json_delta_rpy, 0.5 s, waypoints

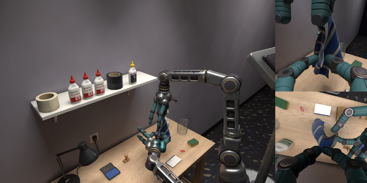R 117 -728 1290, 0 0 -100, 98 21 0, 0, tips 0 -14 233, 37 124 232, 0 14 235, -37 124 232. L 192 -691 1164, -81 -57 -11, -58 82 0, 17, tips 0 25 232, 37 -164 206, 0 -20 235, -37 -165 206. Camera 1111 103 2103, -60 -68 -42, -75 66 -1

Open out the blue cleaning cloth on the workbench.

{"right": {"position": {"x": -0.1, "y": 0.0, "z": 0.1}, "thumb": {"thumb_x": 0.0, "thumb_y": 8.7, "thumb_z": -3.3}, "index": {"index_x": 0.0, "index_y": -0.2, "index_z": 0.0}, "middle": {"middle_x": 0.0, "middle_y": -13.6, "middle_z": -6.0}, "ring": {"ring_x": 0.0, "ring_y": -0.2, "ring_z": 0.0}}, "left": {"position": {"x": -0.2, "y": 0.1, "z": 0.0}, "rotation": {"roll": 0.1, "pitch": 0.0, "yaw": -0.1}, "grip": 0.00, "thumb": {"thumb_x": 0.0, "thumb_y": -8.2, "thumb_z": 0.0}, "middle": {"middle_x": 0.0, "middle_y": 10.7, "middle_z": -0.5}, "ring": {"ring_x": 0.0, "ring_y": 0.0, "ring_z": 0.1}}}
